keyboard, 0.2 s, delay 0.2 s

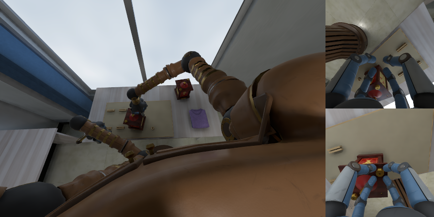R -200 902 409, 0 100 1, 53 1 -85, 35, tips 0 -28 178, 27 0 178, 0 27 179, -27 0 178. L -456 851 189, 0 100 0, -100 0 -6, 36, tips 0 27 178, 28 0 179, 0 -28 179, -27 0 179. Camera 1848, 0 90 44, 100 0 0

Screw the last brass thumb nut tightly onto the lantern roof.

R> q16 L> x1
